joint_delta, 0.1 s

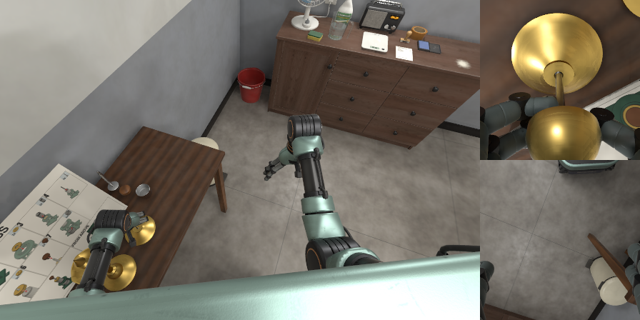R joints 13 -5 94 -5 -107 -90, 481 -207 1018, 0 0 -100, 0 100 0, 126, tips 0 -75 146, 12 74 147, -12 74 147. L joints -11 14 86 1 -58 -65, 412 371 858, 30 19 -93, -37 93 7, 0, tips 0 11 125, 12 -10 126, -12 -2 126. Torso joints 945. Base. Camera 120 -5 1693, 54 -5 -84, -10 -100 0

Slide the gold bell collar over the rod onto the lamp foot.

R502501496501501501500 L517485440487544498499t500489497i500507499m500507498 B500500500
